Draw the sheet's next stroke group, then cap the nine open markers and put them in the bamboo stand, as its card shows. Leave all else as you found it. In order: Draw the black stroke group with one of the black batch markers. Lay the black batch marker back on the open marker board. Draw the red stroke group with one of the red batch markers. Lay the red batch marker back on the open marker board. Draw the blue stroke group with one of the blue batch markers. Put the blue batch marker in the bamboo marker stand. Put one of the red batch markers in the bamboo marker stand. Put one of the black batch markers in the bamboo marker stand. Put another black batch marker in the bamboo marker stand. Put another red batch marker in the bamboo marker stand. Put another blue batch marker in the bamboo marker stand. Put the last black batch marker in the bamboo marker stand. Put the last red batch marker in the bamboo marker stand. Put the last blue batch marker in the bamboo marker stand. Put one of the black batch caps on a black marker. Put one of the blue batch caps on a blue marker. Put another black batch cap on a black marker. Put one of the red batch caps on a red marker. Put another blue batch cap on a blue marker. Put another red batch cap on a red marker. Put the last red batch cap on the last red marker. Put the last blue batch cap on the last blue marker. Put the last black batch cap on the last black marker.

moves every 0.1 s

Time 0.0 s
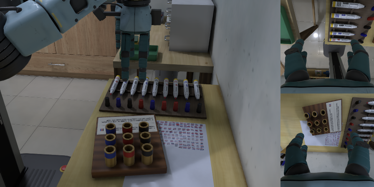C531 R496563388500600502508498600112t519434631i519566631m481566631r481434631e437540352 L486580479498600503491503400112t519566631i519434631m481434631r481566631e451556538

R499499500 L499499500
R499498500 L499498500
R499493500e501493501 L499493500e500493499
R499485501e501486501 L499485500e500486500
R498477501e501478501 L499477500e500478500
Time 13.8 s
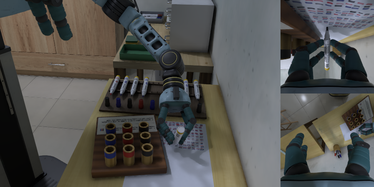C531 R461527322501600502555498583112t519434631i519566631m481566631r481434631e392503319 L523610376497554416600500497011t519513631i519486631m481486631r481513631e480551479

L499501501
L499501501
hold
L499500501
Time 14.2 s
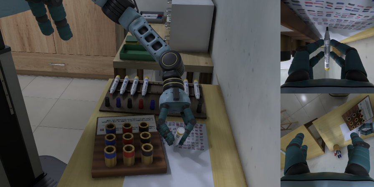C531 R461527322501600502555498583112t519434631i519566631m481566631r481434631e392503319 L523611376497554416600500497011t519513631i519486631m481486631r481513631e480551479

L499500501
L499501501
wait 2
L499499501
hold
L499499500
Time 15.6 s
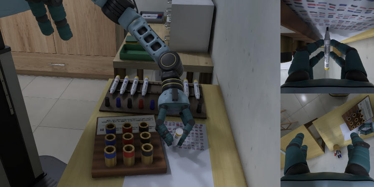C531 R461527322501600502555498583112t519434631i519566631m481566631r481434631e392503319 L522611376497554416600500497011t519513631i519486631m481486631r481513631e480552479

L494500501
L494500501
L495500501
L497499501
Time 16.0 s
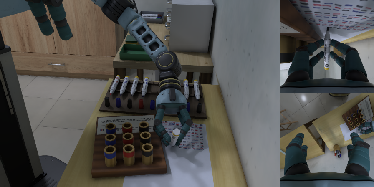C531 R461527322501600502555498583112t519434631i519566631m481566631r481434631e392503319 L520611376497554416600500497011t518514631i519486631m481486631r481513631e480552480

L498495501
L498491502
hold
L499494501
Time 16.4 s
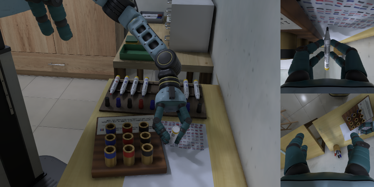C531 R461527322501600502555498583112t519434631i519566631m481566631r481434631e392503319 L520610376497554416600500497011t519513631i519486631m481486631r481513631e481551481

hold
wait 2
L499499501
L499496501
L499486502501499501500
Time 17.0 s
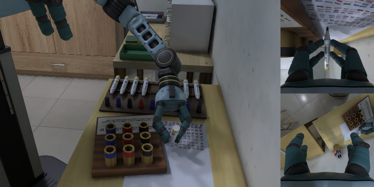C531 R461527322501600502555498583112t519434631i519566631m481566631r481434631e392503319 L520609376497554416600500497011t519513631i519486631m481486631r481513631e481551482

L499475506502495504500
L497467516505487512500
L496466527507478520500
L495472534510471527500
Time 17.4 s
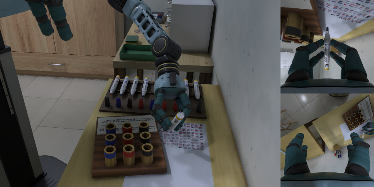C531 R461527322501600502555498583112t519434631i519566631m481566631r481434631e392503319 L520600380502558419599511510011t519513631i519486631m481486631r481513631e485543490

L495480537511467530500
L495487538511464531500e506473525
L495491538511463531500
L494493540511461530500
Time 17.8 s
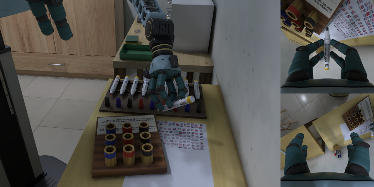C531 R461527322501600502555498583112t519434631i519566631m481566631r481434631e392503319 L519595393510570429578539549011t519513631i519486631m481486631r481513631e488533500

L494494541511460529500
L493495541510459527500i500515493m500516493r500485494
L494496541510459526500
L494499542510458525500
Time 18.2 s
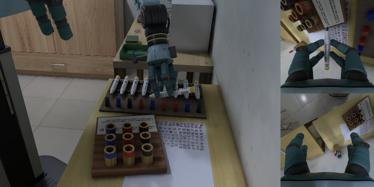C531 R461527322501600502555498583112t519434631i519566631m481566631r481434631e392503319 L518593407516581444532550581011t519513631i519486631m481486631r481513631e486529507

L496500542510457524500
L496502542510456522500
L496503542510456521500
L495505543510455519500
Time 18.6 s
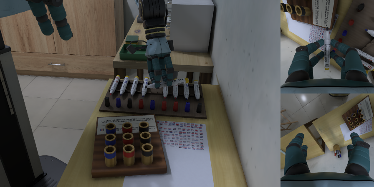C531 R461527322501600502555498583112t519434631i519566631m481566631r481434631e393503319 L517594421517591461476542588011t519513631i519486630m481486631r481513631e484526513

L495507543510454518500
L495508542511454516500e497494508
L496509541512453515500
L496511540512453514500
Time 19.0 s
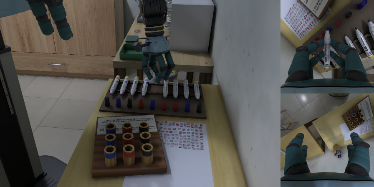C531 R461527322501600502555498583112t519434631i519566631m481566631r481434631e393503319 L516597436514597481427523565011t519513631i519486630m481486631r481513631e483524516

L496516538512454512500
L496526534512459510500
L496533528510467508500
L497534518507478505500
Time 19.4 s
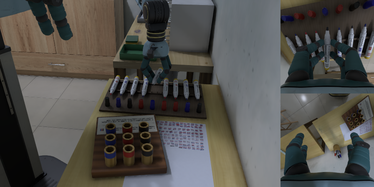C531 R461527322501600502555498583112t519434631i519566631m481566631r481434631e393503319 L514605449506600499403506524011t519513631i519486630m481486631r481513631e482526516

L497528510
L498517504
L498508501500499500500
hold
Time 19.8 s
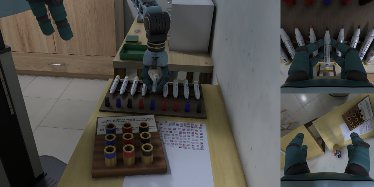C531 R461527322501600502555498583112t519434631i519566631m481566631r481434631e392503319 L514613451503600502401503514011t519513631i519486630m481486631r481513631e482529515

hold
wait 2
L500501500
L500503500
L500505500
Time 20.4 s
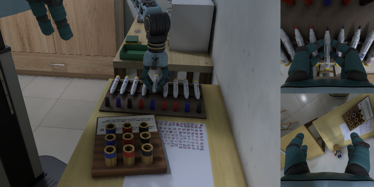C531 R461527322501600502555498583112t519434631i519566631m481566631r481434631e393503319 L514613451503600502401503514011t519513631i519486630m481486631r481513631e482529515

L500506500
L500506500
L499506500
L499505500
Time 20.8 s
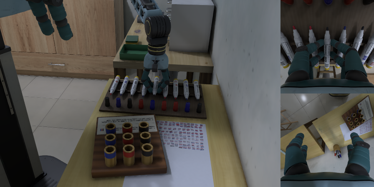C531 R461527322501600502555498583112t519434631i519566631m481566631r481434631e393503319 L514615451503600502401503514011t519513631i519486630m481486631r481513631e482530514

L499504501
L499503501
L499502501
L499501500
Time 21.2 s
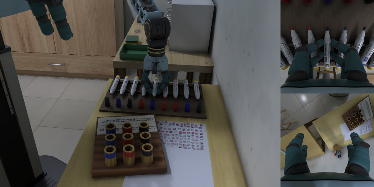C531 R461527322501600502555498583112t519434631i519566631m481566631r481434631e392503319 L514617451503600502401503514011t519513631i519486630m481486631r481514631e482531514

L499499500
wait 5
Lt500492497i500513495m500513494r500487495
Lt500497499i500505498m500506498r500495498
Lt500501500i500499500m500499500r500501500
L499497500t500503500i500497500m500497500r500503500
L499489501t500504500i500496500m500496500r500504500
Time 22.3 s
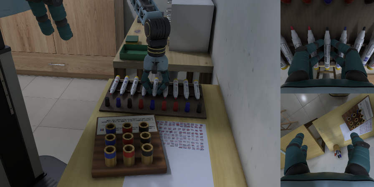C531 R461527322501600502555498583112t519434631i519566631m481566631r481434631e393503319 L514617451503600502401503514015t519515631i519484631m481484631r481516631e482531514

L502480502
L512475501r500503500
L522476500t500502500m500498500
L526487498i500499500
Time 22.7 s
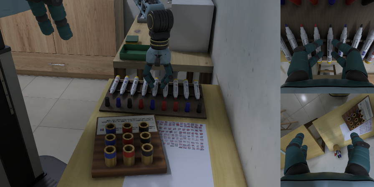C531 R461527322501600502555498583112t519434631i519566631m481566631r481434631e392503319 L518610451504600502401503514021t519519631i519482631m481482631r481519631e482528514

L522499498
L514504498
hold
hold
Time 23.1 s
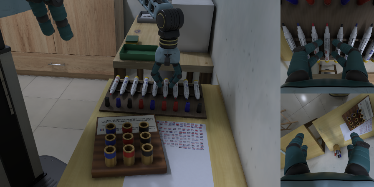C531 R461527322501600502555498583112t519434631i519566631m481566631r481434631e392503319 L524610451503600502401503514022t519520631i519481631m481481631r481519631e484529511

hold
hold
hold
hold
L500506499
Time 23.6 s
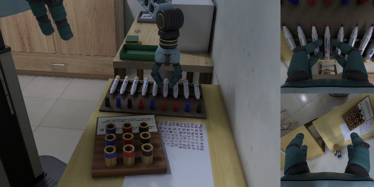C531 R461527322501600502555498583112t519434631i519566631m481566631r481434631e392503319 L524610451503600502401503514022t519520631i519481631m481481631r481519631e484529511

L500513498
L499518498
L498518498
L498512499
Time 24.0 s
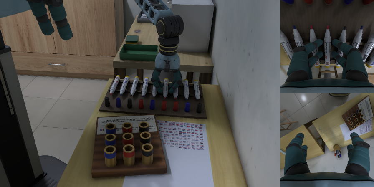C531 R461527322501600502555498583112t519434631i519566631m481566631r481434631e392503319 L524616450503600502401503514022t519520631i519481631m481481631r481519631e484532509

L498506500
hold
hold
hold
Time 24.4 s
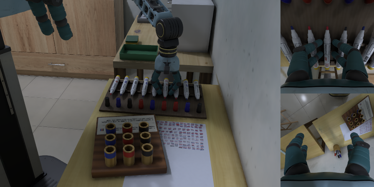C531 R461527322501600502555498583112t519434631i519566631m481566631r481434631e392503319 L524617450503600502401503514022t519520631i519481631m481481631r481519631e484532509

hold
L499500500t500495500i500504500m500504500r500494499
hold
Lt500495500r500495500
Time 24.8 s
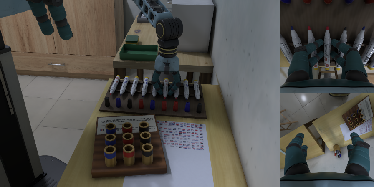C531 R461527322501600502555498583112t519434631i519566631m481566631r481434631e392503319 L524617450503600502401503514015t519516631i519484631m481484631r481515631e484532509

L499500500t500495500i500504500m500504500r500496500
Lt500499500i500504500m500504500r500501500
L499498500t500498499i500502499m500502499r500497499
L500489501t500495497i500508497m500507497r500491496
L500478501499501500500t500490496i500513495m500513495r500484494
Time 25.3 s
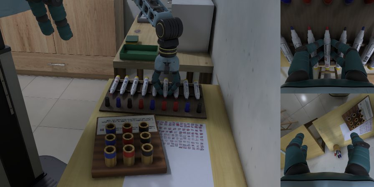C531 R461527322501600502555498583112t519434631i519566631m481566631r481434631e392503319 L524616450503600502401503514013t519514631i519485631m481485631r481515631e484532509

L500464497498506499500t500489496i500516493m500515494r500483493
L499456491496513497500r500485494
L498457480493524494500t500491496
L497465470491535492500
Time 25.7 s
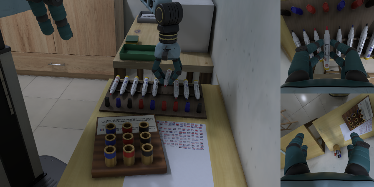C531 R461527322501600502555498583112t519434631i519566631m481566631r481434631e392503319 L524603447507600497404507527011t519513630i519485631m481485631r481513630e484527513

L497477463489542490500
L498485460489544489500e504498494
L498490460489544488500
L499491461489544486500
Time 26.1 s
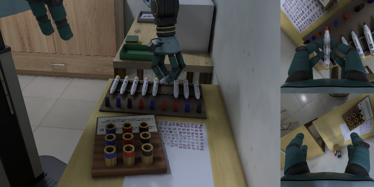C531 R461527322501600502555498583112t519434631i519566631m481566631r481434631e393503319 L524597433513597480430523567011t519513630i519486631m481486631r481513630e485526512

L499493462489544485500
L499495463489544483500
L499497463490543482500
L499497463490542481500
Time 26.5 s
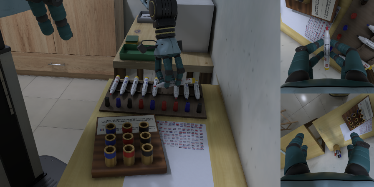C531 R461527322501600502555498583112t519434631i519566631m481566631r481434631e392503319 L524595420515591461477542588011t519513630i519486631m481486631r481513630e485528509

L499498462490542479500
L499498463490541478500
L498500462490541477500e504508484
L499502462490540476500t500492497m500516493e504508482
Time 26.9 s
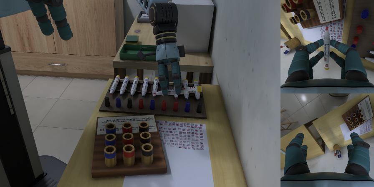C531 R461527322501600502555498583112t519434631i519566631m481566631r481434631e392503319 L523594406513582444531550581011t519513630i519486631m481486631r481513630e486531505

L499503461489539474500
L499503461489538473500
L499505462488537472500
L499506463488536471500
